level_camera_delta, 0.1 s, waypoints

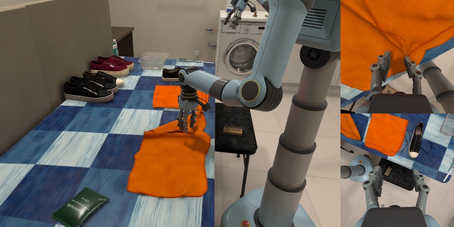R 328 272 1511, -42 90 -9, -27 -3 96, 75. L 78 578 918, 1 100 0, 76 -1 65, 36. Camera 1391, 0 49 87, 100 -1 0

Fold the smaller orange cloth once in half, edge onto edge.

R500501501499500500500 L508529521500499500500
